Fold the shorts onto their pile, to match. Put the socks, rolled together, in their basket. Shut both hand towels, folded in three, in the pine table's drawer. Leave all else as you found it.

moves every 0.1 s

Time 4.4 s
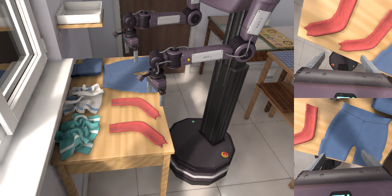C540 R479660539500600500453500588110e566608565 L513673459500600500453500588110e603607463

R501499500500500500497 L501499500500500500497
R508500497500498500500 L504499498500499500500
R518501492500496500491 L508500495499496501491
R528501487500494500500 L513500491499493501500
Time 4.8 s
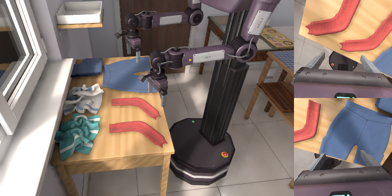C540 R484660537500600500449500586101e569607566 L515673457500600499449501586106e605607463

R536502485500492500488 L517499488499492501486
R540503483500491500500 L519499486499491501500
R540504482500491500495 L518500486498491501495
R539505483500491500500 L517500486498491501500
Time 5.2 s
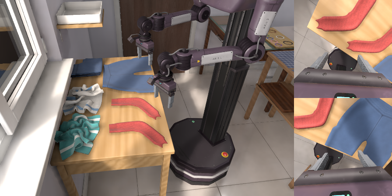C540 R502662529500600500438500578091e579605573 L523673451498600497438502578091e613608462

R539505483500491500494 L517499487499491501494
R540505483500490500500 L518500488499491501500
R540505484499490500495 L518500487498490501495
R541505484499491500500 L518500487498490501500
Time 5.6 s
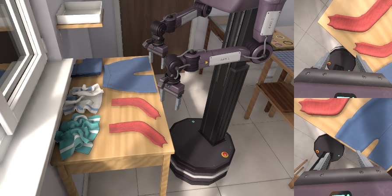C540 R519665522500600500427500568080e584602583 L531673446497600494427502568080e620608461

R541505483500491500495 L518500487498491501494
R540505482500491500500 L518500487498491501500
R537504481499491500494 L518499486499491501495
R537503481499491499500 L518499486499491501500
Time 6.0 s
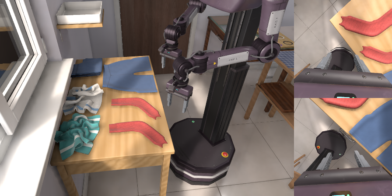C540 R536667514499600500418500557069e578600593 L539673439497600492418502557069e627607462

R540503481500490499495 L518499487498491501495
R540503482500490500500 L517499487498491501500
R540504484500491500494 L517500487498490501494
R541504485499491499500 L517500487499491501500
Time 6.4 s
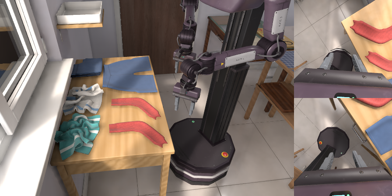C540 R554668507500600500411499545058e567600595 L546673434497599489411502545058e634606462

R541504484499491499495 L517500487499491501495
R540503482500491500500 L517499488498491501500
R539504481500491500495 L518499487498491501494
R539504481500490499500 L518500487498491501500
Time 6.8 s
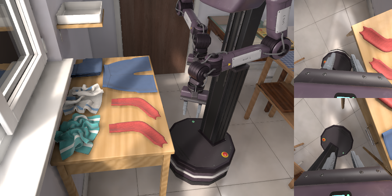C540 R572671499500600500405500532048e559603588 L554673428497599486405501531047e639604464

R541503482500490499494 L517500488498491501495
R541504482499491500500 L517499487498490501500
R540505482499491500500 L518498487499490501500
R533504485500492499500 L515498489499492501500
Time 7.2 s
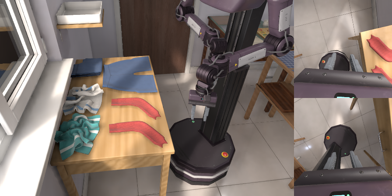C540 R589673491500600500402500517042e557607576 L561672422497599484402500517042e642603468

R524502489500494499500 L511500493499495500500
R514501494 L506500497499497500500
R505500499499499500503 L503499500499499500503
L501499501
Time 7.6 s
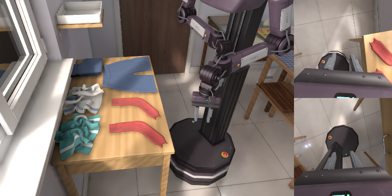C540 R594673488500600500401500513042e559607571 L564672420498598483401500514042e644602469

L500499502500500500500
R501499501500500500496
L500499501500500500497
hold
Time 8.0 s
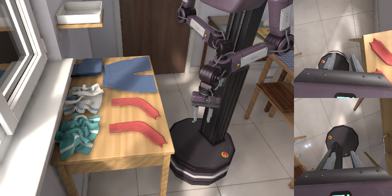C540 R594673488500600500401500513041e559607571 L563672420498599483401500514045e644602469

R500500501500500500505
hold
hold
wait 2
R501499502 L501499502
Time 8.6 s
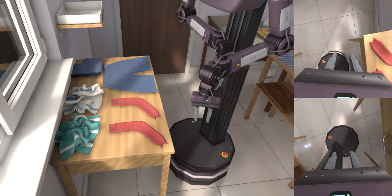C540 R594673488500600500401500513040e559607571 L563672420498599483401500514040e644602469

hold
R501500502 L501499502
hold
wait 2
B501500498
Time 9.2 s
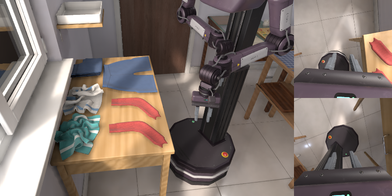C540 R594673489500600500401500513040e559607571 L563672421498599483401500514040e644602469

B502501492
B504502485
B507503477
B510503470
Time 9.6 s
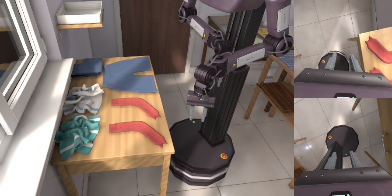C540 R591673488500600500402500519040e560607571 L557672421497598483402500519040e640602466

B512504463
B514505456
B515505450
B517505444
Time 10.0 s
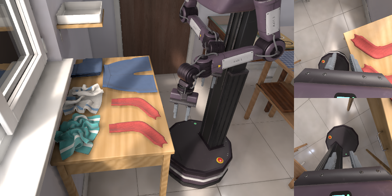C540 R582673485500600500405500533040e563607572 L538672424494599484406500533040e628602457

B519506438
B521507433
B522507430
B523507427
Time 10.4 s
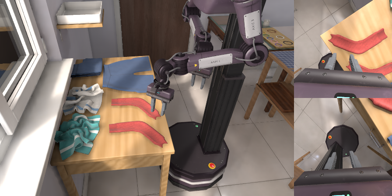C540 R567673484500600500414500552040e567607573 L512672433491599485415500552040e607602447

B523507423
B524507421
B525507419
B526508418
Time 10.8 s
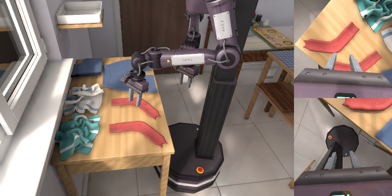C540 R551673487500600500430500571040e572607574 L485672452488599488430500571040e581602441

B526508418
B525508419
B524507421
B524507423
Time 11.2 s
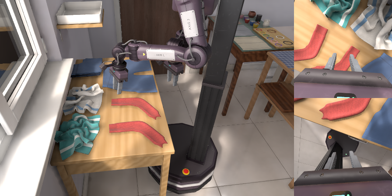C540 R535673493500600500450500586040e578607572 L462672476485599491450500586040e553602441

B523507425
B522507429
B521507433
B519506438
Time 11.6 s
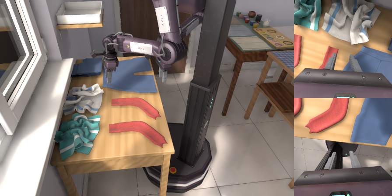C540 R523673502500600500469500595040e582607570 L448672501484599495470500595040e529602448

B518506442
B516505448
B514505455
B512504462
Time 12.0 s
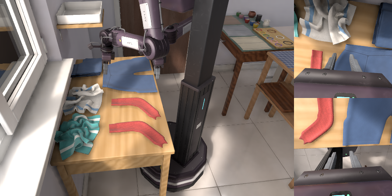C540 R516673510500600500484500599040e584607567 L442672520483599497485500599040e512602456

B510503468
B507502475
B505502482
B503502490
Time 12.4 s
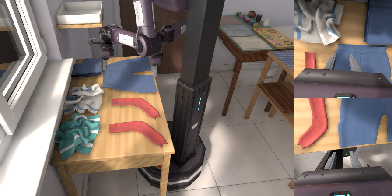C540 R513673514500600500491500600040e586607566 L440672529483599498492500600040e505602461

hold
hold
hold
hold
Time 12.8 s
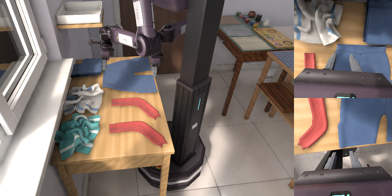C540 R513673513500600500492500600040e586607566 L440672529483599499492500600040e504602461

hold
R501501500 L501501500
R501507500e500507500 L501507500e500507500
R501515500e500516500 L501515499e500516500
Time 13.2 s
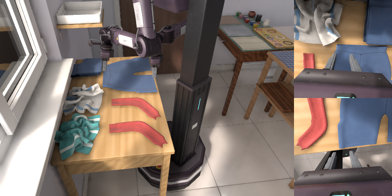C540 R513676514500600500492500600040e586608566 L440675529483599499492500600040e504603461

R502521499e500521500 L502521499e500521500
R502523499e500521500 L502522500e500521500
R501522500e500520500 L501521500e500521500
R501516500e500520500 L501516499e500520499
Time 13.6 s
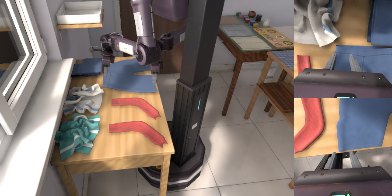C540 R513686514500600500492500600040e586618566 L440685529483599498492500600040e504613461

R501507500e500513501 L501507499e500513499
hold
R501500500
hold
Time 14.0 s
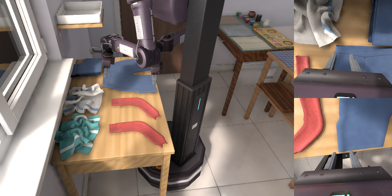C540 R513687514500600500492500600040e586621566 L440686529483599498492500600040e504616461

hold
R500505501500499500500 L500506499500499499500
R500512502 L499513497500499497500
R501518503500498500500 L499519496501498496500
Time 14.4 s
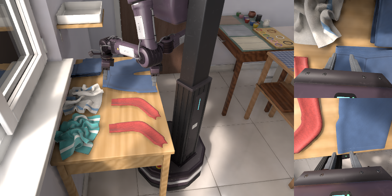C540 R513690514500600500490500600040e586621566 L439690528486599499491500600040e506616464

R501521503500497500500 L500523497501497495500
R501522502 L500524498500498496500
R501522500 L500523499500499498500
R501518499 L500518499
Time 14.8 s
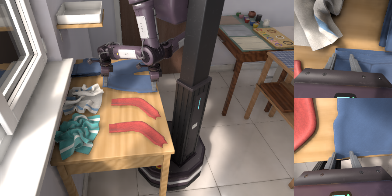C540 R513700515500600500488500599040e585621564 L439700528491600499488500599040e509618472

R501512499 L501512499
R501506500 L501505499
hold
hold
hold
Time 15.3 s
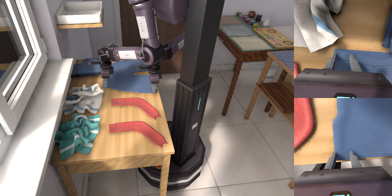C540 R513703515500600500488500599040e584621563 L439703527491600499488500599040e509618473

R501500500 L501500500
R501502500 L501501500
R501503500
R501502500 L501501500
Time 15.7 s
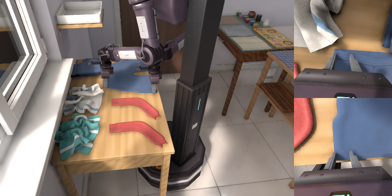C540 R513703515500600500488500599040e584621563 L439703527491600499488500599040e509618473

R501503500 L501502500
hold
R501503501500499500493 L501502500500500500493
R501502502 L500502501
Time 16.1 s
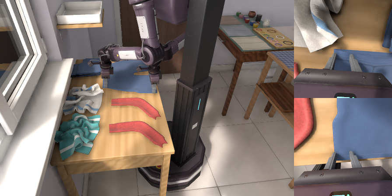C540 R513703515500600500487500599040e584621563 L438703527491600499488500599040e509618473

R501502503500500500490 L500502503500500500490
R500503504500500500490 L500502504500500500490
R501502504500500500490 L501502503500500500490
R501503504500500500490 L501502503
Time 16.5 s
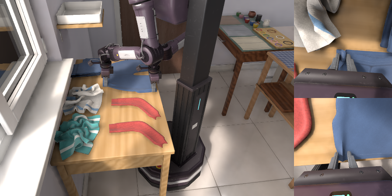C540 R512703516500600500488500599021e584621563 L438703529491600499488500599020e508619474

R501503504500500500490 L501502502500500500492
R502502504500500500493 L501502503
R502502504500500500492 L501502503500500500495
R502503503 L500502503
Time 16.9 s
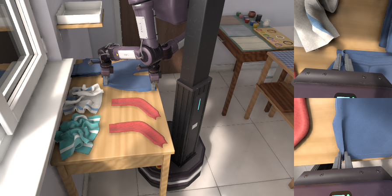C540 R512703518499600500488500599008e585621564 L438703530491600499488500599010e507619475

R501503504 L500502503500500500495
R501503505 L500502504500500500495
hold
R502502503 L501502502
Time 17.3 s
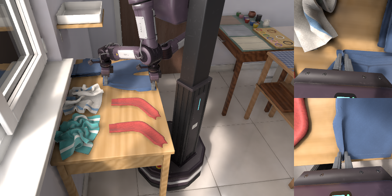C540 R512703518499600500488500599008e585621564 L438703531491600499488500599008e506619475

hold
hold
R502503501
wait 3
Re504500491
Re506499485
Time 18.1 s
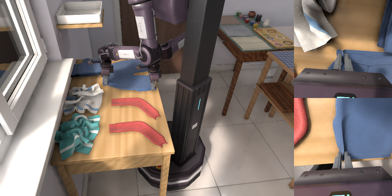C540 R512703519499600500488500599008e586621563 L438703531491600499488500599008e506619475

Re505499484
Re503499484
Re503499484
R502500502e502499487 L501500501500500501500
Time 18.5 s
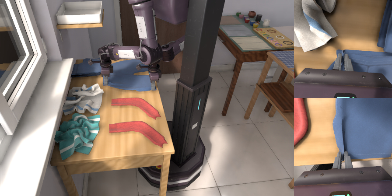C540 R512703519499600500488500599008e588621556 L438703531491600499488500599008e506619475

R501491503 L500495502500500503500
R500481505500500499500 L500490503499500505500
R500473508500500499495 L500485505499499508500
R501469511 L501482507499500509500
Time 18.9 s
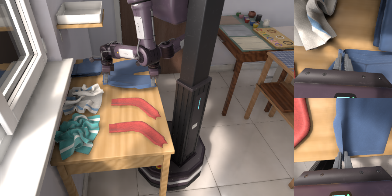C540 R512696521500600500488500599007e589621558 L438699533484599498487500599008e504619470

R500468516499500500500 L501482508499500508500
R498468519498500500500 L499484510499500508500
R498470522498500499500 L498485513499500508500
R499473525498500499500 L499486514499500508500
